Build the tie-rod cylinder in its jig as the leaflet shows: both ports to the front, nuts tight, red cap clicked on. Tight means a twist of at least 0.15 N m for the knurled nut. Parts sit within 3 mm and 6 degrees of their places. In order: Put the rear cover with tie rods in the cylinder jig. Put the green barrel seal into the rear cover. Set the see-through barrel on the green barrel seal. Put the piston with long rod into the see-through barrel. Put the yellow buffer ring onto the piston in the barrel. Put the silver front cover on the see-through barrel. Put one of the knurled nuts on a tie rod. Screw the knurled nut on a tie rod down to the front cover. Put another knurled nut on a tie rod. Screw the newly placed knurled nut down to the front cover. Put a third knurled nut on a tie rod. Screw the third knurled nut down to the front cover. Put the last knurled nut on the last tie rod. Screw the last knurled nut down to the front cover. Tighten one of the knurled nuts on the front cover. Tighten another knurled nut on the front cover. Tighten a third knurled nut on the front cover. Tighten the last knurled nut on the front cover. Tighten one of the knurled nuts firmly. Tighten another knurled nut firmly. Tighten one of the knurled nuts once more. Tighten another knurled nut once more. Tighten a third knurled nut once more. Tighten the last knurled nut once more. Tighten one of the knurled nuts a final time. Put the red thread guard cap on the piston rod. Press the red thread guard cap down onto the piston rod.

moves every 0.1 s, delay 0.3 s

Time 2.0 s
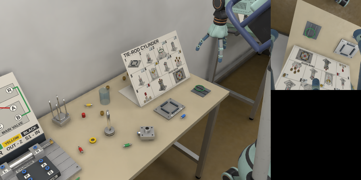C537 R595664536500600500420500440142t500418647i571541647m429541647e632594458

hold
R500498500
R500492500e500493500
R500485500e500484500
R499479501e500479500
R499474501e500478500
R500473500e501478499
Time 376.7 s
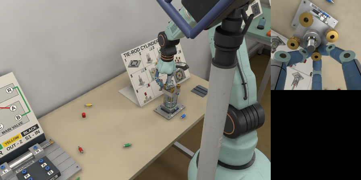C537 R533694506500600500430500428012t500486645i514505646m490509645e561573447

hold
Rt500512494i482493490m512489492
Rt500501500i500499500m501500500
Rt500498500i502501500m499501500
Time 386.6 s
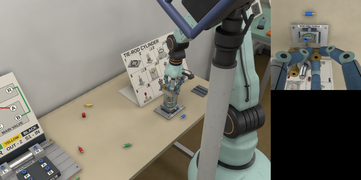C537 R541694497500600500403500474012t500487646i513507646m487507646e565569441

Rt500498500i502501500m498501500
Rt500496500i503502500m497502500
Rt500494500i506504500m494504500
Rt500493500i506504500m493505501
Rt500496500i504502500m492506501
Ri501501500m492506502
R500500501499494499500m492506502
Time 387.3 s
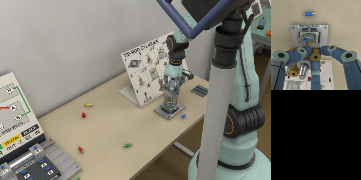C537 R541694497500600500403500474022t500480646i517510647m485508645e565569441

R500499501499483499500m492505502
R499499501500475500500m493505502
R499500501500472500500m494504502
R500501501500477500500t500510500i491495500m506497502
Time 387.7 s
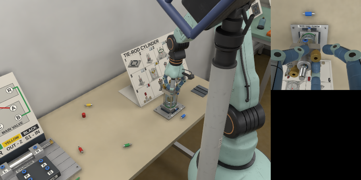C537 R541694497500600500407500464029t500477646i520512647m480511645e565569441

R500500500500489500500t500511500i490494500m510494500
R500500500500497500500t500510500i491495500m512493499
R500500500t500499500i499500499m507496499
Rt500499499m503498499
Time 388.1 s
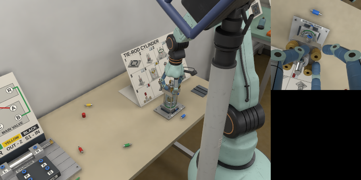C537 R541694497500600500422500438024t500482647i516509647m479513648e565569441

Rt500510495i487492493m510494494
Rt500519491i478486487m518489488
R500501500t500517492i479487488m517490489
R500501500500503500500t500518491i477486485m519488487
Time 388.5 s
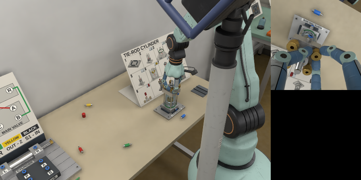C537 R541693497500600500423500437017t500484647i515509647m486509647e565569441

R500501500500508500500
R500502500500512500500
R500501500500513500500t500519490i476486484m520487486
R500501500500514500500t500521488i473484481m523486484
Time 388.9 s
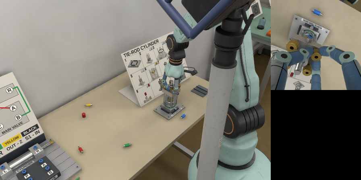C537 R541694497500600500419500441013t500486646i513507647m487508646e565569441

R500501500500514500500t500523487i471483479m525485482
R500501500500514500500t500524486i470482477m526484480
R500501500500514500500
R500501500500511500500
